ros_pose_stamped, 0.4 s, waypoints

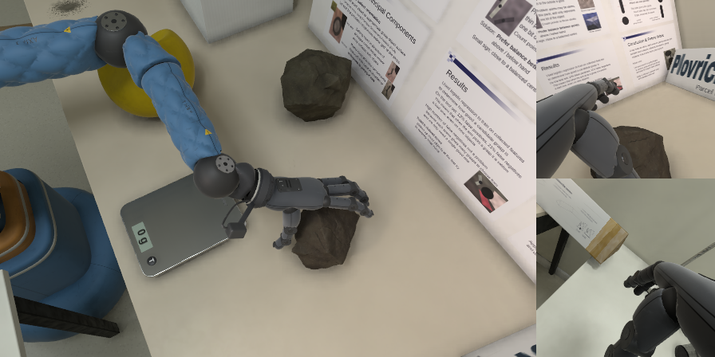R 498 20 198, 0 0 -100, 100 0 0, 96, tips 17 -13 122, 29 106 123, 6 107 125, -18 107 121. L 567 745 92, 49 21 -85, -17 -93 -33, 96, tips 17 36 106, 32 -130 106, 6 -131 108, -21 -131 104. Camera 711 561 720, -40 21 -89, 48 88 -1
right_pose: {position: {x: 0.4975, y: 0.0204, z: 0.1978}, orientation: {x: -0.707, y: -0.707, z: 0.001, w: 0.000}}
right_gripper: {position: 0.0960}
right_thumb: {thumb_x: 0.0168, thumb_y: -0.0127, thumb_z: 0.1219}
right_index: {index_x: 0.0291, index_y: 0.1060, index_z: 0.1235}
right_middle: {middle_x: 0.0056, middle_y: 0.1070, middle_z: 0.1246}
right_ring: {ring_x: -0.0180, ring_y: 0.1068, ring_z: 0.1211}
left_pose: {position: {x: 0.5674, y: 0.7450, z: 0.0924}, orientation: {x: -0.953, y: 0.125, z: -0.237, w: 0.143}}
left_gripper: {position: 0.0960}
left_thumb: {thumb_x: 0.0167, thumb_y: 0.0365, thumb_z: 0.1064}
left_index: {index_x: 0.0318, index_y: -0.1298, index_z: 0.1063}
left_middle: {middle_x: 0.0056, middle_y: -0.1312, middle_z: 0.1075}
left_ring: {ring_x: -0.0205, ring_y: -0.1309, ring_z: 0.1041}

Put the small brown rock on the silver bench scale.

right_pose: {position: {x: 0.4976, y: 0.0204, z: 0.1977}, orientation: {x: -0.707, y: -0.707, z: 0.001, w: 0.000}}
left_pose: {position: {x: 0.5584, y: 0.7414, z: 0.0868}, orientation: {x: -0.938, y: 0.244, z: -0.236, w: 0.072}}
left_thumb: {thumb_x: 0.0165, thumb_y: 0.0367, thumb_z: 0.1061}
left_index: {index_x: 0.0318, index_y: -0.1294, index_z: 0.1068}
left_middle: {middle_x: 0.0056, middle_y: -0.1308, middle_z: 0.1079}
left_ring: {ring_x: -0.0208, ring_y: -0.1305, ring_z: 0.1035}
